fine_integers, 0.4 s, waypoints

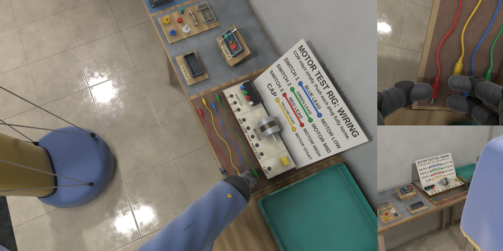R 860 -562 26, 24 1 -97, 95 18 24, 19, tips 0 -22 158, 15 20 160, -15 20 160. Base. Camera 654 -548 1081, 11 27 -96, 92 -39 0
86043,-56227,2640,18856,22677,2397,1931,0,-2170,15837,1517,2011,16000,-1517,2012,16000,0,0,0

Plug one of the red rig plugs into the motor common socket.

85681,-56461,325,18873,22519,2538,1975,0,-2161,15839,1517,2054,16005,-1517,2054,16005,4,2,1
